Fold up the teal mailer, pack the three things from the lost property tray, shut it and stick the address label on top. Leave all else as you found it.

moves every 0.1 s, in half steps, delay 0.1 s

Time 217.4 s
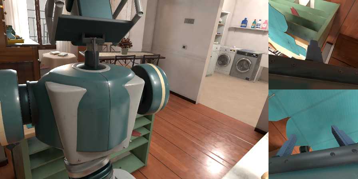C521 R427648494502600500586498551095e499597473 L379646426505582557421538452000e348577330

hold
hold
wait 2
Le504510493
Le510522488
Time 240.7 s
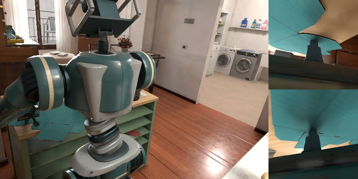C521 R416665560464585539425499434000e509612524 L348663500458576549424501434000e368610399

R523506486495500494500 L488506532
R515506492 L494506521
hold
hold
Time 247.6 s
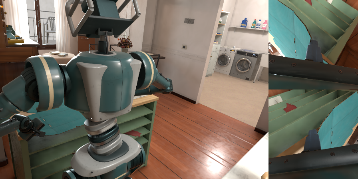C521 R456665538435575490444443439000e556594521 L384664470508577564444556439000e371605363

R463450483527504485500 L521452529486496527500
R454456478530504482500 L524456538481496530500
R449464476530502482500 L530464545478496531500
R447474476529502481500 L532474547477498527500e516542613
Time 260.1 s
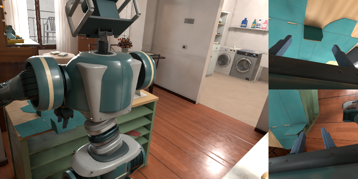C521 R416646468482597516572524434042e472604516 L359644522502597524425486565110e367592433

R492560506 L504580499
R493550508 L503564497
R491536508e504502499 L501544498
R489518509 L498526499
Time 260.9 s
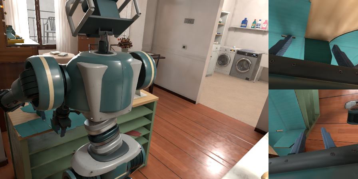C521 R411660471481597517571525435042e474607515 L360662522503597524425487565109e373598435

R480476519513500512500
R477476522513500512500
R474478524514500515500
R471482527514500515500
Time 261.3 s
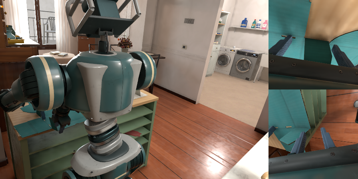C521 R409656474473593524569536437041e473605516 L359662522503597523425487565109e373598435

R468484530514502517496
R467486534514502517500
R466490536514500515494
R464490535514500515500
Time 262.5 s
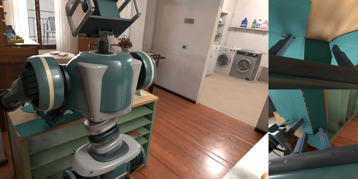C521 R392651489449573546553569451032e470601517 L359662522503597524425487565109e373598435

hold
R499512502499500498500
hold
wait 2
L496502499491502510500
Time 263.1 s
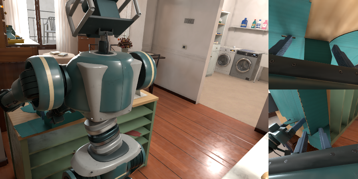C521 R391652490448571548552571452030e469600517 L359662522503597524425487565109e373598435

L492492498481504515500
L496482493473504515500
L505476491472502510500
L512480489482500505500
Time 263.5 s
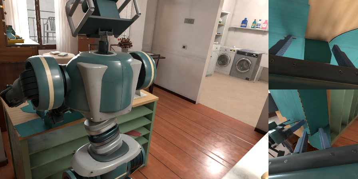C521 R391652490448571548552571452030e469600517 L359660521496600509427491568110e375595440

L512488487493500502500
L510486486
L512482487e480496484
L515482486
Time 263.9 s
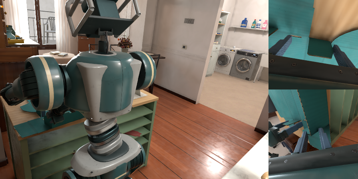C521 R391652490448571548552571452030e469600517 L361656519493600504428492569110e375593441

L517482484497500497494
L518482482
L519482485495500494489
L520484483493500494500
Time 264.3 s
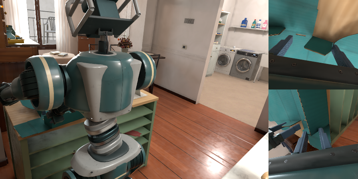C521 R391652490448571548552571452030e469600517 L364651516493600504427492568102e371592438

L520488481492502491494
L520490483
L520494483493500494494
L522498482493500494500
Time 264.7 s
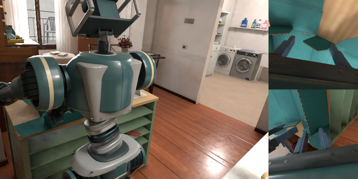C521 R391652490448571548552571452030e469600517 L367648514496600501427496569091e369592436

L522502482493500494494
L522506482
L521510479497500495495
L521512479
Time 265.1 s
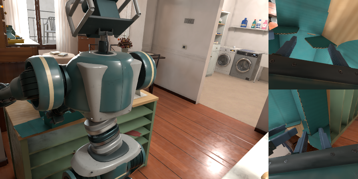C521 R391652490448571548552571452030e469600517 L370646511497600500427498568082e368592434

L518516482495502494495
L517518484
L515520484495500496491
L515524484
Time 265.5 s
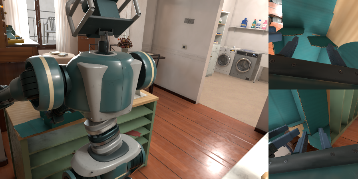C521 R391652490448571548552571452030e469600517 L373647508498600500427498569073e367594431

L513526485
L508526488
L504526493
hold
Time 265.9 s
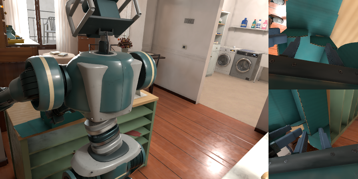C521 R391652490448571548552571452030e469600517 L376648505497600500427498569068e367595429

hold
hold
L497522495495510494500
L494522492495518494500
L495522494495516496500
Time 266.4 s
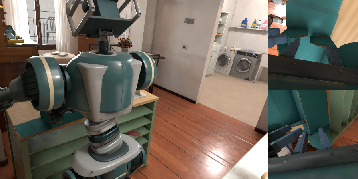C521 R391652490448571548552571452030e469600517 L376648505497600500429498570068e367595429

R499508504499500498505
R499496504
R498478506499502498500
R509458513498502499500
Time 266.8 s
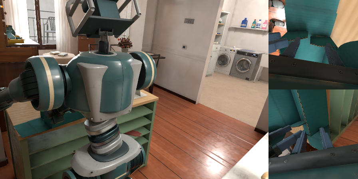C521 R391652490448571548552570452035e469600517 L375648505497600500433498575068e366595428

R526448531496506501494
R550450569484524506500
R568458606470546510492
R579470628463558512500e605492561
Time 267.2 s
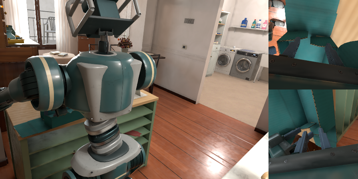C521 R396641497451573548547569445029e475597524 L375648505498600500434498575068e367595429

R581480633461560513495e612488552
R581490633462560514500e615488541 L499524498
R582500631463560512494e615488528
R584508630463560512500e609486518
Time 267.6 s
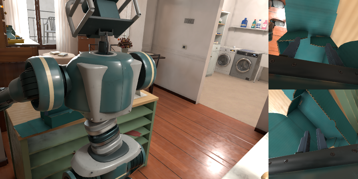C521 R414636523463582545511552415018e498595535 L375648505498600500434498575068e366595429

R584516630463558512497e605484511
R582524629465556512500e595484503
R581532628465554512492e580484499
R577544625467552511500
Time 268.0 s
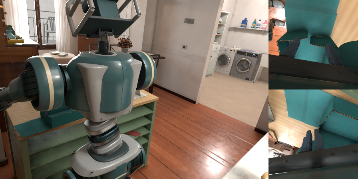C521 R431639550472589535469526409008e520592538 L375648505498600500434498575068e366595428

R573550620470550510500
R561546602474542509500
R547536579481532509500
R527522543489518503500
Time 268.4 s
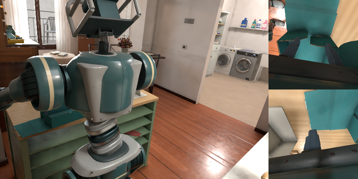C521 R447647574476594524437503422000e529590537 L375648505498600500434498575068e366595428

R509508517496506501500
hold
hold
hold
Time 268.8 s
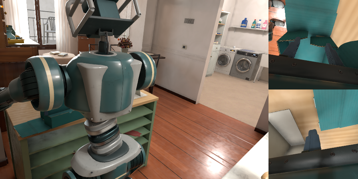C521 R450650580475595521431498427000e530591537 L375648505498600500434498575068e366595429

hold
R496504501
R494506500
hold
hold
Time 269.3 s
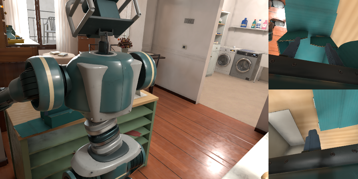C521 R450650580475595521432498427000e530591536 L375648505498600500434498575068e366595429

hold
R496536501
R494568500500498500500
R494576498
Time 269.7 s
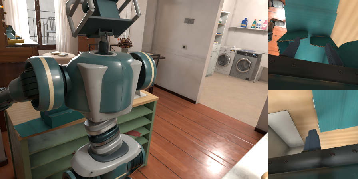C521 R450655579475595521432498427000e529592536 L375648505498600500434498575068e366595429

R496556501
R496540501
R496528499
R495516496
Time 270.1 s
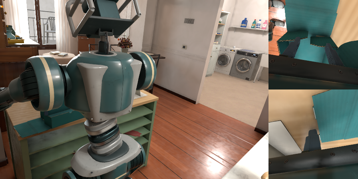C521 R449665579475595521432498426000e526597534 L375648505498600500434498575068e366595429

R490508493
R486506490
R483506487
R486500492
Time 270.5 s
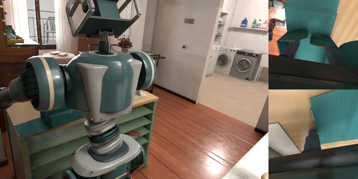C521 R448666578475595521432499427000e526597534 L375648505498600500434498575068e366595429

R487492494
R486482492e500488506
R484474491498498501514
R486468492498498501512
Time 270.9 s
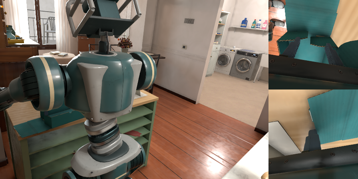C521 R447664577476595522432500427000e526597534 L375648505497600500434498575067e366595429

R487464494498498501526
R486464492
R486466492499500504529
R483470489
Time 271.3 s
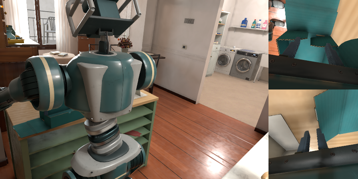C521 R447656577477595522432500426024e526594536 L375648505498600500434498575068e366595429

R481478486497500503526
R477496480489498509500
R473512473480498517522
R469522470475500522500
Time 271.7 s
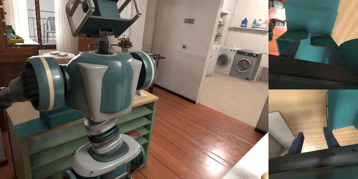C521 R444652575472594517433494426057e527592536 L375648505498600500433499575067e367595429

R471514472474500524500
R480508484483500516500
hold
hold
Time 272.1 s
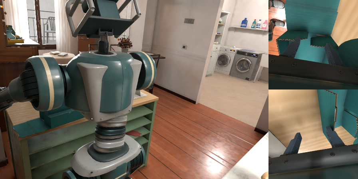C521 R440654570460591504435475429067e528595535 L375648505498600500434499575067e367595429

R498502501500500500500
R496502499498500501508
R492500493488500511500
R483498487479500521500
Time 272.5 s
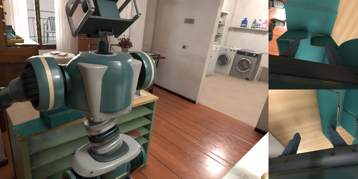C521 R439654570459591503435473429075e528595535 L375648505498600500434499575067e367595429

R479496481474500524500
R476492476474500524500
R474492474477500522500
R473494473479500521496
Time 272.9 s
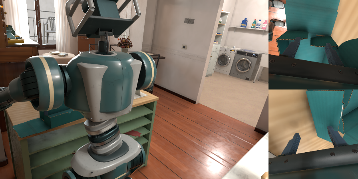C521 R435652565444582488442450436075e528598533 L375648505498600500434499575067e367595429

R471494472480500519500
R469492470478500518493
R460490461477498520500
R452492452477498520491e484522489
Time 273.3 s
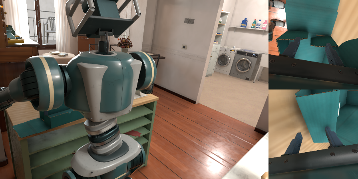C521 R430650559433570476450433445063e528601531 L375648505498600500434499575068e367595429

R451502448483500516500e484522489
R456514453491500508491e483520489
R461516461502500499500e485510495
R469514470512500487500
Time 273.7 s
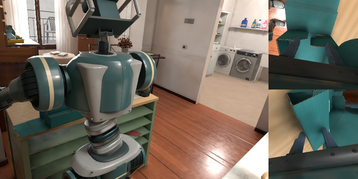C521 R420650549426560469457423452047e524606529 L375648505498600500434499575068e367595429

R476514476523500478497
R480514484532502470500
R484512489539504468500
R489514497543504469494
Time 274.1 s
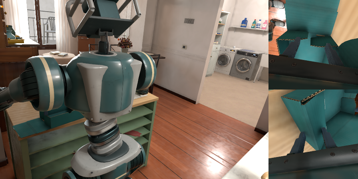C521 R416652544438576483445442440044e521603531 L375648505498600500434499575067e367595429

R490516499543502469496
R487514502542502471490
R488516507540502472492
R491514510537502475490
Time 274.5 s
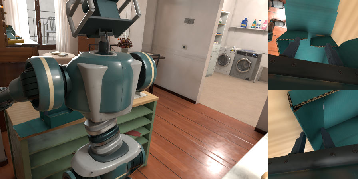C521 R415654545457590510434477428036e514601533 L375648505498600500434499575067e367595429

R491510508528500483490
R494510513521500492490
R497510511511498497490
R500512513506500502490
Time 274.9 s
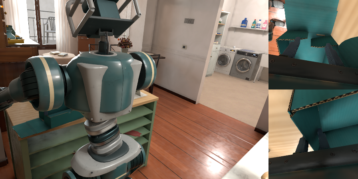C521 R415655546467590528432498426024e507601533 L375648505498600500433499575068e367595429

R504514516503500503490
R507518519502502501490
R507524519502502499490
R506526516502502499491
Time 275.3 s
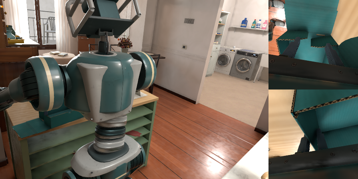C521 R415656547465589529433498426017e508601533 L375648505498600500433499575068e367595429

R504528514504502499500
R505530510506502500500
R508532509511502499495
R510532507511502497500
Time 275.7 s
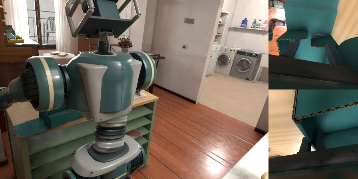C521 R416658548464588532433499426011e509602532 L375648505498600500434499575068e367595429

R510538507510502495500
R510544507507502492500 L503522497
R511548505 L503516497
R511550505 L503508497
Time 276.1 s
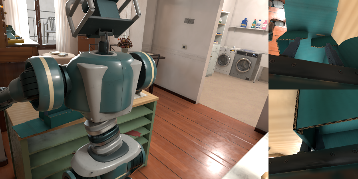C521 R416660548464586536434503425011e509603532 L375648505498600500434499575068e367595429

R497500503498500499500 L496502505500500500500
hold
R496492505 L497504503
hold
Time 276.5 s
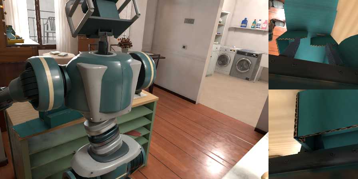C521 R416661549463586534434501425009e510604531 L374648506498600500434499575068e366595429

hold
hold
R501506504504504495500 L501500498
R501510504506506493500 L501496498
R503512505506504493500 L500492500
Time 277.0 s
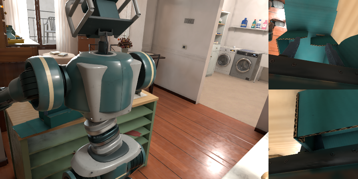C521 R416661549464586535434502425009e509604531 L375648505498600500434499575069e366595429

R505514504504502493500 L499490502
L499492502
R505508504
hold
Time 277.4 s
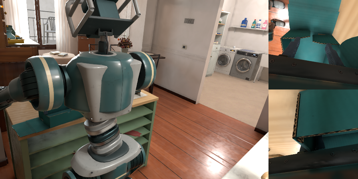C521 R416662549465586536433504426011e508604531 L375646505498600499434499575069e366594429

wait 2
R503512503
R503520503
R503526503
R503532503
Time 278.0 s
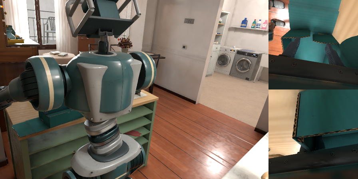C521 R416662549465586536433504426011e508604531 L375645505498600500434499575069e366594429

R503538503 L499504502
R505542504
R505546504
R505548504504502493514
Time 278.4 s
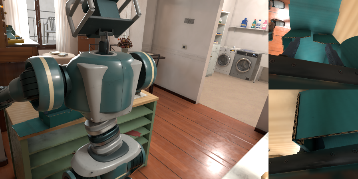C521 R415663549465586536433504426011e508605531 L375645505498600500434499575069e366594429

R505546504504502493503
R503542503506502495500
R501536502504502499500
R501532502504502501492
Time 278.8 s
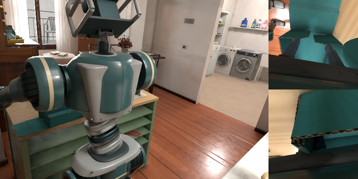C521 R416664549467587536433505426015e507605530 L375646505498600500434499575069e366594429

R499520502500502506500
R498508501498502508500
R498506501500502506500
R498506501503500505500
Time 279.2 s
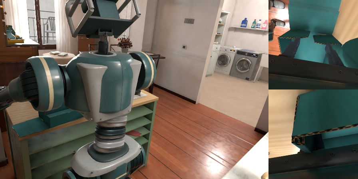C521 R416664548465588532433500426010e508605531 L375646505498600499434499575069e366594429

R499506504505500504497
hold
L498500499500498500491
L489488497499488498500
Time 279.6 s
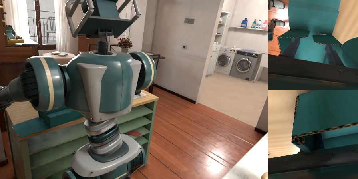C521 R416664548464588532432499426009e509605530 L375646505498600500434499575069e366594429

L476476491499472496481
R508504509 L460474482506448495500
R514502515504504501500 L450484471513426498483
R523502521504506501500 L446492463518414501500
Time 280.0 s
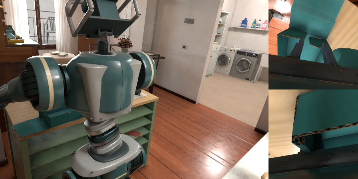C521 R416664549464588532432499426009e509605531 L368641502500600502416499554043e364594426

R526502524504506501500e523492507 L447498459520412502482
R528502525504506501500e523490507 L447508461521412500500
R526504524504506501500 L447520461519410499484
R523504521504506501500 L444530463519410499500
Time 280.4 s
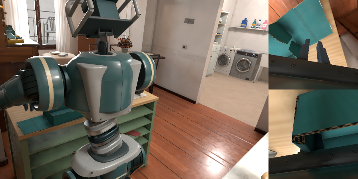C521 R421663553465587534429499430009e513603532 L357641493494599515400495492016e360598411

R520504518 L444536463521414500488
R511506512502502501500 L452534467516426501500
R505508506 L464526475513444500500
L479514487508468500500
